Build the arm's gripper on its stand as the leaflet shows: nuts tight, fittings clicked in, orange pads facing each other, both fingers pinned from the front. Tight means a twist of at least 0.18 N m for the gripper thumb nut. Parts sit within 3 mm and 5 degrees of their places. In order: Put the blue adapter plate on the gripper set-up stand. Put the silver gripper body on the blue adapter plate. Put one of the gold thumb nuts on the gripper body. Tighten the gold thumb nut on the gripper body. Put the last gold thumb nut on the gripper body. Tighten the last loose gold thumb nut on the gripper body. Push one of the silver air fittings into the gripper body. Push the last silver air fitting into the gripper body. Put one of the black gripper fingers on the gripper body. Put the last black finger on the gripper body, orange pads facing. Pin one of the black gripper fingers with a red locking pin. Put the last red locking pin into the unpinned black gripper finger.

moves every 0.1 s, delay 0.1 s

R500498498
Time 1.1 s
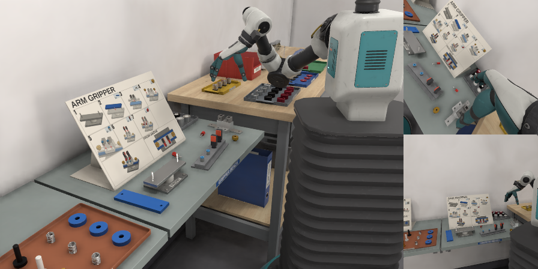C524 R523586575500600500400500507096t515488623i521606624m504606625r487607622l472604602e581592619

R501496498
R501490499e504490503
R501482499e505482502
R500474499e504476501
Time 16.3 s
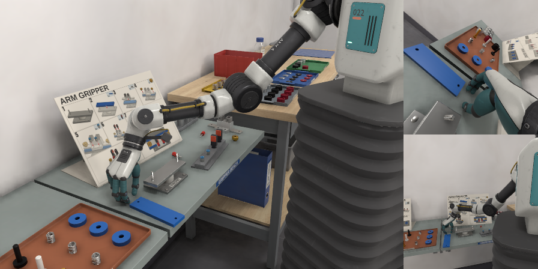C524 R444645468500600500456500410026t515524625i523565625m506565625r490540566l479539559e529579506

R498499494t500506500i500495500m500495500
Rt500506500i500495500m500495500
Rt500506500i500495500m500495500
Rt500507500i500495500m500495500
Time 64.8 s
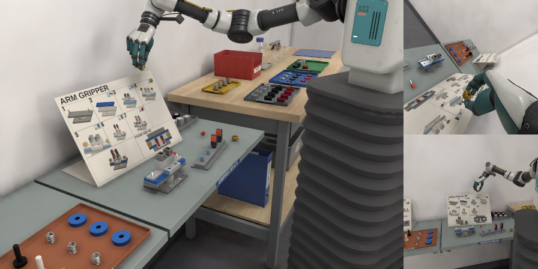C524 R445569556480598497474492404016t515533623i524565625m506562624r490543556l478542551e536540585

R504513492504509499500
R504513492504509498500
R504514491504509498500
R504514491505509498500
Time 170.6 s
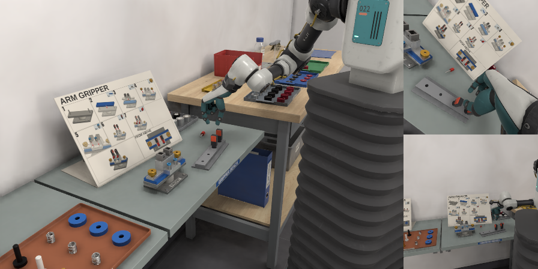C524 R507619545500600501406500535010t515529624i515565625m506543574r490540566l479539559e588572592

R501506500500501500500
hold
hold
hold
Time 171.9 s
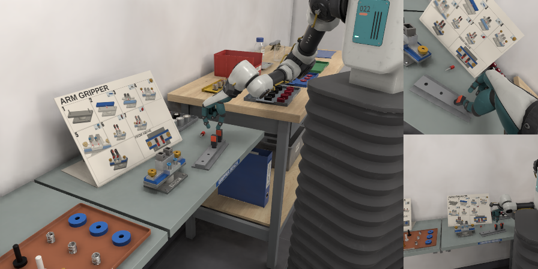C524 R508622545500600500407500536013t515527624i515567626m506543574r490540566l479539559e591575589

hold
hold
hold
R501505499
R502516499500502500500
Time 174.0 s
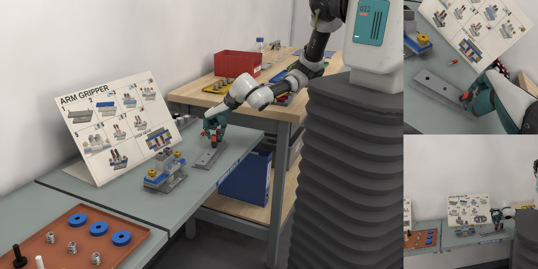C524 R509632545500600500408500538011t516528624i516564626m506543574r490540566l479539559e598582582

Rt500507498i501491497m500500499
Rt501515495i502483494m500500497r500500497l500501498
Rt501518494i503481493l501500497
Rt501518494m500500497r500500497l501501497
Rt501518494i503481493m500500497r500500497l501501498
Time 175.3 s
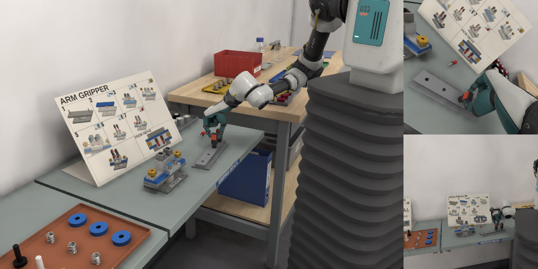C524 R508630545500600500407500538009t515529624i516561625m507544564r491541557l479541552e597581583

R488476484t501509498m500501499
R479474474501502500500t501508498i501492498r500501499
R472476466501502500500i501493498r500501499
R469477462500502500500t501507498
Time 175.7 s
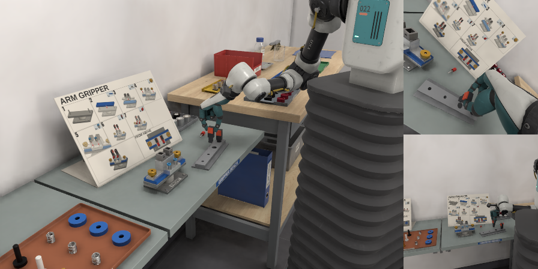C524 R505622541500600500408500539009t515529624i515561625m507545563r490542556l478542551e592586576

R469477460500503500500i501493498
R470477461500503500500
R470478461500502500500t500509498i501492498
R470477461500502500500t501510497i502491497
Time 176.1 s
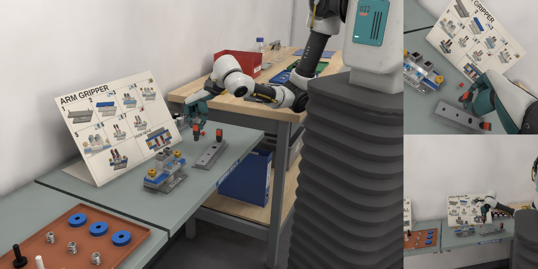C524 R491612524500600500410500543010t515529624i515561625m507545563r490543556l478542551e579596546

R470476460500503500500
R470478461501503500500t501510498i502490497
R471481462501503500500t501512497i501488496
R475490467500502501500t501515496i501485495
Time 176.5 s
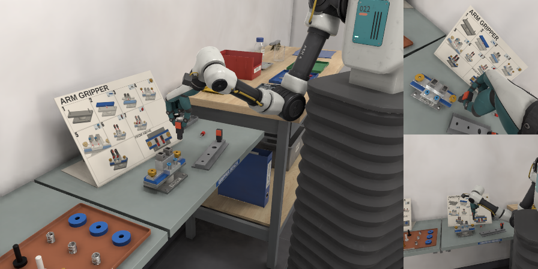C524 R478603507501600500411501546009t515529624i516562625m507545563r490543556l478542551e565593521

R484506478t501514496
R493514489t501513497i502487496
R499509496t501512497i502488496
Rt501511497i502489497
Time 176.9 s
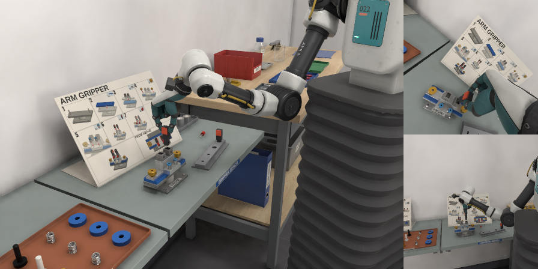C524 R470604497501600501412500548009t515529624i515561625m507545562r490543556l478542551e560589511

Rt501510497i502490497
Rt501508498i501491498
Ri501492498
Rt501507499
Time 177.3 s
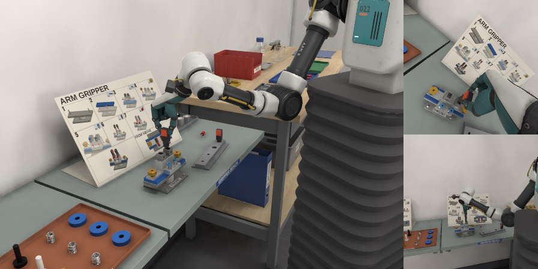C524 R470605497500600500412500548009t515530624i516562625m507545562r490543556l478542551e560589511

R502498501t500505499i501493498m500500501r500500501l500500501
R502497502t500504499i500495498m500500503r500500502l501499502
R502497501t500503499i500496499m500499504r500499503
Ri500497499m500499504r500499503l501499503
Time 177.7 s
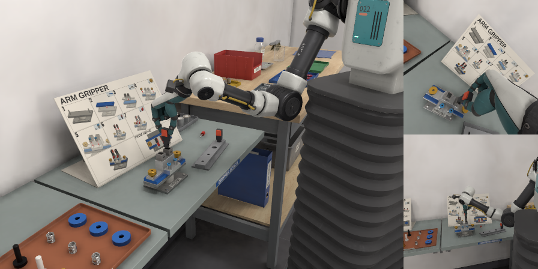C524 R470605497500600500412500548010t515529624i515562625m507545564r490542557l478542552e560589512

Rt501506499i501494499
R502499499500501500500t501508498i502491498m500501500r500501500l500500501
R502500500498502499500t501509498m500501498r500501498l500501498
R503502501497502497500t500507499i501493498
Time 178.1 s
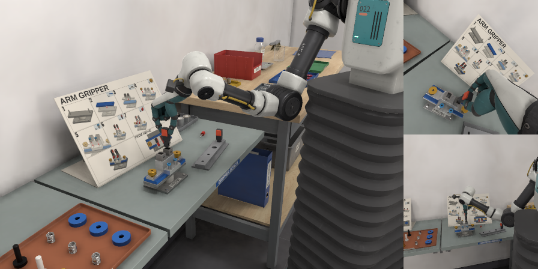C524 R470605497500600500413500548009t516529624i516562626m507544567r490542560l479541554e560589512

Rt500505499i500495498l500500499
R502501500499501499500t500504499i500496499m500499501r500500501
R502501499t500503499i500497499m500499502r500499502l500499502
R502501499m500499503r500499503
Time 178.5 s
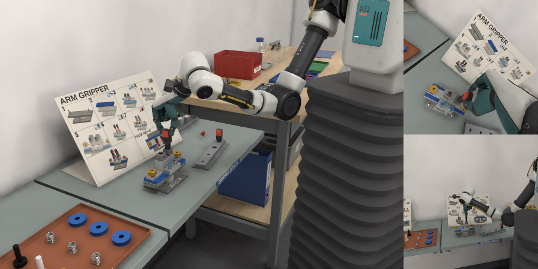C524 R471606497503600497414504550010t515529624i516562626m507544566r490542558l478541553e560589513

R501501499l501499502
R501501500t501505499i501495499m500500502
Rt501508498i501493498m500501500
Ri501492498m500501498r500501498l500501498
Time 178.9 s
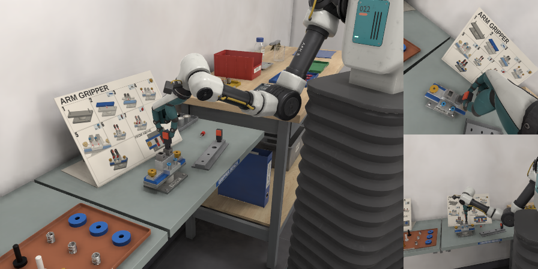C524 R471607497503600497414504551009t515528624i516562626m507543568r490541561l479540555e560589513

R502498499m500500497
Rm500500497r500501497
Rl500500499
Rt501506498i501493498
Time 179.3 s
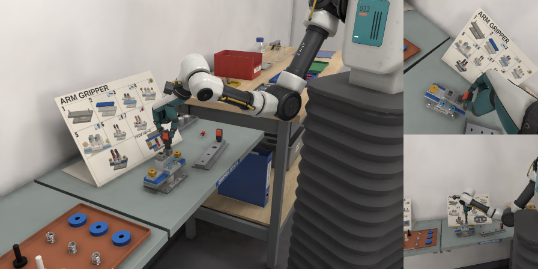C524 R471607497503600497414504551009t515529624i516562626m507544566r490542559l478541553e560589513

R501500500
R501502500i501494499
R502505500t500509498i501492498
R502506499501499501500t500511498i501489497l500501499
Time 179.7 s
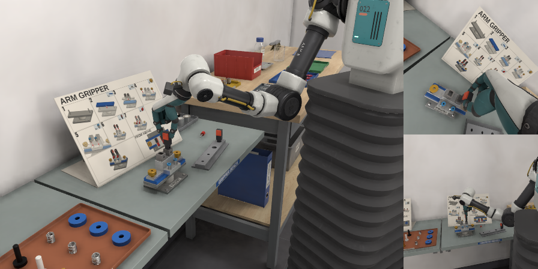C524 R471608497503600497414504551009t516529624i516562626m507544565r490542558l478541553e560589513

R502505499t500509498i501490497m500501499r499500499
R501503499t501507499i501492498
R501501500t501505499i501494498
R501500500t501504499i501495499m499499501r500500501l501499501
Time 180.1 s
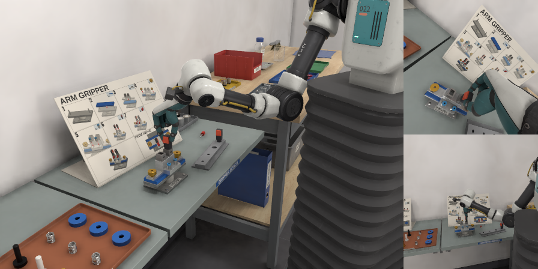C524 R471611497502600498413503550009t515529624i515562626m507545564r490542557l478542552e562590513

Rt500503499i500497499m499499503r500499502l501499502
Rm500499504r500499503l501499503
Rt500502499i500498499m500500504r500499503l500499503
Rt500501500i500499500m500500501r500500501l500500501
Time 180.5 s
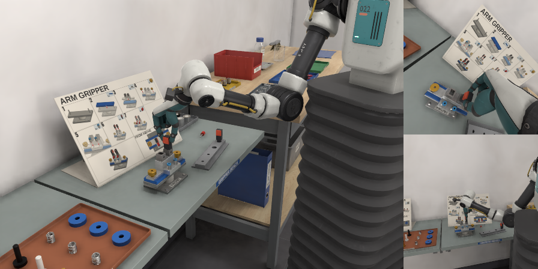C524 R471611497502600498413503550010t515528624i515562626m506544567r490541559l479540554e562590513

Rt500501500m500500498r500500498l500500498
Rt500498500i500502500l500501498
Rt500496500i500504500
Rt500491500i500511500m500500501r500500501l501500501
